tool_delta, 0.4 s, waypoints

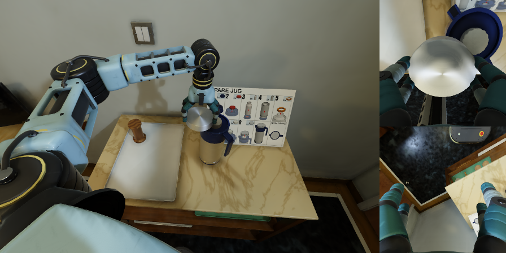R 425 320 10, 0 100 0, -83 0 56, 112, tips 19 -66 131, 19 66 131, -19 66 131, -19 -66 131. L 37 421 428, 0 100 -1, 100 0 -8, 89, tips 19 52 131, 19 -53 131, -19 -53 131, -19 52 132. Base. Head 34 48. Camera 738, 0 74 67, 100 0 0

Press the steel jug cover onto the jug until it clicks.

R501500500500500500500 L534562513499501500485t500471499i500545495m500545495r500456495 B500500500
